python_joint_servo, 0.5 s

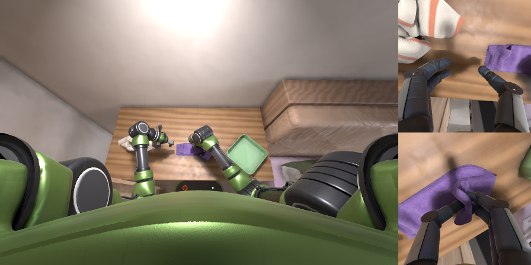R joints -35 -6 99 13 -73 146, 367 -14 828, -10 -25 -96, -36 -89 27, 0, tips 0 -5 141, 12 9 145, -12 7 144. L joints 12 -13 110 40 -103 85, 373 216 864, 0 0 -100, 0 -100 0, 51, tips 0 35 146, 12 -34 146, -12 -33 146. Torso joints 714. Base. Head 0 66. Camera 92 1 1696, 41 0 -91, 0 -100 0
right.servo_j([-0.617, -0.098, 1.732, 0.232, -1.271, 2.543])
right.gripper.move(0.000)
right.move_thumb(0.000, -0.005, 0.141)
right.move_index(0.012, 0.009, 0.145)
right.move_middle(-0.012, 0.007, 0.144)
left.servo_j([0.217, -0.224, 1.924, 0.697, -1.803, 1.483])
left.gripper.move(0.051)
left.move_thumb(0.000, 0.035, 0.146)
left.move_index(0.012, -0.034, 0.146)
left.move_middle(-0.012, -0.033, 0.146)
torso.move(0.714)
base.move(0.000, 0.000, 0.000)
head.move(0.000, 1.152)

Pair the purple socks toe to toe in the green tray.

right.servo_j([-0.639, -0.046, 1.641, 0.220, -1.276, 2.524])
right.move_thumb(0.000, 0.008, 0.134)
right.move_index(0.012, -0.005, 0.138)
right.move_middle(-0.012, -0.004, 0.138)
left.servo_j([0.217, -0.225, 1.925, 0.698, -1.803, 1.483])
left.move_index(0.012, -0.033, 0.146)
head.move(0.001, 1.151)
